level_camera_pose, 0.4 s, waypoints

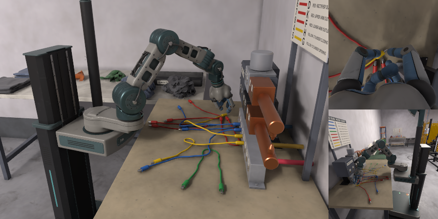R 296 553 1342, 30 92 27, 66 0 -75, 25, tips 0 -22 158, 28 0 158, 0 22 158, 23 0 98. Base. Camera 601, -1 38 93, 100 2 0
R574638586530592527566500425025t500500500i500500500m500500500r500500500 B500500500

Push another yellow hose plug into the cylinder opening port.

Ri509500499r500500501 B501500500
